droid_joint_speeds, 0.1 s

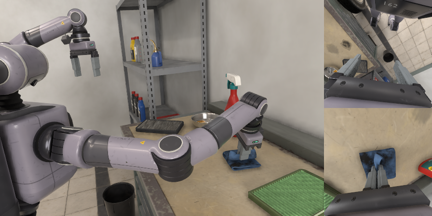R joints 68 88 -52 62 -83 91 -149, 386 -663 38, 30 14 -94, 77 54 33, 7. L joints 155 -17 -122 43 -14 110 -126, 335 -63 326, 0 0 -100, 0 100 0, 94. Torso joints 289. Camera -318 -740 421, 85 45 -29, 45 -89 -8

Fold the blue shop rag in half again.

[-0.03, 0.02, -0.02, -0.04, 0.04, -0.03, -0.07, 0.72, -0.01, -0.01, 0.00, -0.02, 0.00, 0.01, 0.00, 0.00, 0.000]
